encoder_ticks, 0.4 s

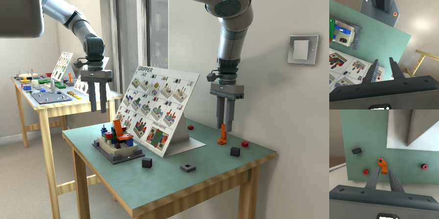R joints 78 20 -114 64 -88 60 -129, 702 -171 57, 0 0 -100, 9 100 0, 34. L joints 74 47 -119 134 -128 71 -52, 360 221 93, 0 0 -100, -51 86 0, 40. Torso joints 918. Base. Camera -1 -801 367, 55 80 -25, 83 -56 0
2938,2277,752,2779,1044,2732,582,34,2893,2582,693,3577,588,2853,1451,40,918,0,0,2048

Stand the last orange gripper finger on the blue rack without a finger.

2942,2278,753,2784,1045,2737,584,13,2893,2582,693,3577,588,2853,1451,40,918,0,0,2048
